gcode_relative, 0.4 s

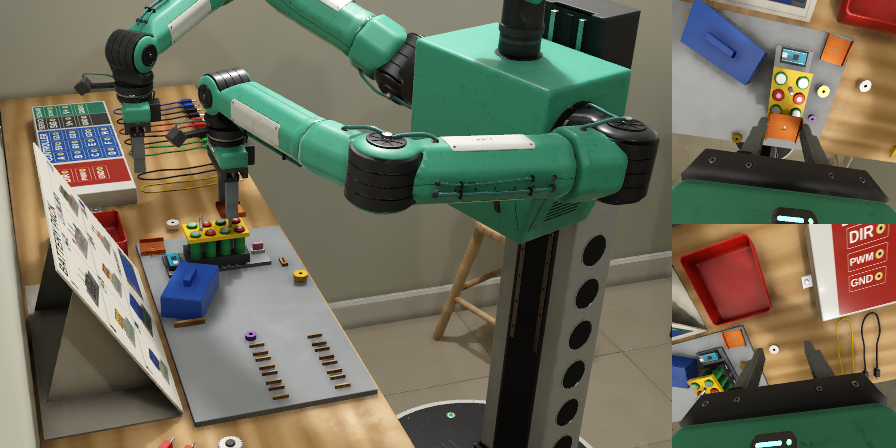R 548 -466 985, 0 0 -100, -38 -92 0, 58. L 494 -232 973, 0 -1 -100, -31 -95 1, 47. Camera 1294 1138 1767, -53 -71 -46, -81 59 3

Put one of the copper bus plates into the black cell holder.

T2 G91 G1 X0.3 Y-2.2 Z0.0 A0.0 B0.1 C-0.5 S43.8
